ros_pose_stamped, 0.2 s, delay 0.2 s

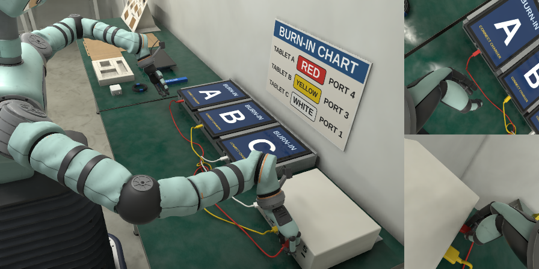R 603 -513 53, 13 2 -99, 5 -100 -2, 7, tips 8 30 104, 17 50 106, 3 50 105. L 508 188 142, 32 -85 -42, -7 -46 88, 20, tips 12 -23 105, 18 -56 106, 3 -56 106. Base. Camera 235 -900 720, 29 76 -58, 93 -36 0
right_pose: {position: {x: 0.6034, y: -0.5130, z: 0.0531}, orientation: {x: -0.997, y: -0.025, z: -0.066, w: 0.009}}
right_gripper: {position: 0.0073}
right_thumb: {thumb_x: 0.0076, thumb_y: 0.0301, thumb_z: 0.1037}
right_index: {index_x: 0.0172, index_y: 0.0503, index_z: 0.1059}
right_middle: {middle_x: 0.0029, middle_y: 0.0499, middle_z: 0.1052}
left_pose: {position: {x: 0.5079, y: 0.1876, z: 0.1417}, orientation: {x: 0.841, y: 0.056, z: 0.155, w: 0.515}}
left_gripper: {position: 0.0203}
left_thumb: {thumb_x: 0.0121, thumb_y: -0.0230, thumb_z: 0.1045}
left_index: {index_x: 0.0177, index_y: -0.0558, index_z: 0.1055}
left_middle: {middle_x: 0.0030, middle_y: -0.0559, middle_z: 0.1056}
base: {forward: 0.0000, left: 0.0000, turn_left: 0.000}

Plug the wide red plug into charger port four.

right_pose: {position: {x: 0.6113, y: -0.5043, z: 0.0524}, orientation: {x: -0.997, y: -0.030, z: -0.070, w: 0.012}}
right_gripper: {position: 0.0000}
right_thumb: {thumb_x: 0.0175, thumb_y: 0.0629, thumb_z: 0.0860}
right_index: {index_x: 0.0165, index_y: 0.0250, index_z: 0.0937}
right_middle: {middle_x: 0.0042, middle_y: 0.0379, middle_z: 0.0997}
left_pose: {position: {x: 0.5097, y: 0.1873, z: 0.1404}, orientation: {x: 0.841, y: 0.056, z: 0.154, w: 0.515}}
left_thumb: {thumb_x: 0.0121, thumb_y: -0.0222, thumb_z: 0.1045}
left_index: {index_x: 0.0176, index_y: -0.0559, index_z: 0.1056}
left_middle: {middle_x: 0.0030, middle_y: -0.0557, middle_z: 0.1055}
